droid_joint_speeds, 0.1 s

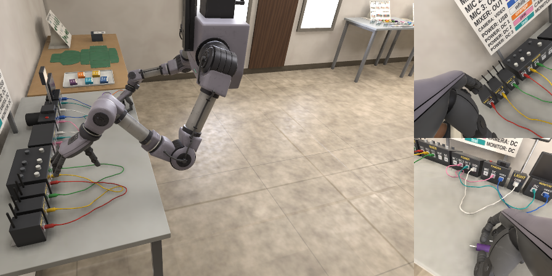R joints -8 44 83 76 -51 -22, 394 -465 0, -12 33 -94, 98 16 -6, 8, tips 15 29 108, 22 59 110, 5 45 65, -12 42 58, -28 39 52. L joints 19 13 118 13 -99 6, 521 322 263, 0 0 -100, -100 0 0, 96, tips 15 12 123, 26 -106 124, 5 -106 125, -16 -106 122, -40 -102 103. Torso joints 585. Base. Camera 313 1107 897, -22 -79 -57, -97 23 6

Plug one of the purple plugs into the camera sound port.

[0.00, 0.00, -0.02, 0.02, 0.00, -0.02, 0.90, -0.001, 0.014, 0.000, 0.000, 0.000, 0.000, 0.000, 0.003, 0.010, 0.000, -0.006, 0.014, 0.000, 0.000, 0.010, 0.00, 0.00, 0.00, 0.00, 0.00, 0.00, 0.00, 0.000, 0.000, 0.000, 0.000, 0.000, 0.000, 0.000, 0.000, 0.000, 0.000, 0.000, 0.000, 0.000, 0.000, 0.000, 0.000, 0.000, 0.000, 0.00]
